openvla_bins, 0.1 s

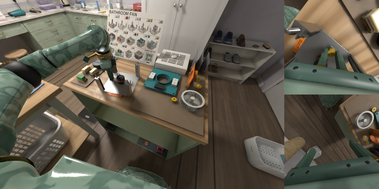R 423 -9 197, 0 63 78, -72 -54 44, 110. L -180 -106 553, 0 63 78, -22 -76 61, 24. Base. Head 14 51. Camera 1260, 0 -63 -78

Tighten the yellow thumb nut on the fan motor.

128 128 128 128 128 128 255 128 128 128 128 129 129 75 128 128 128 128 128
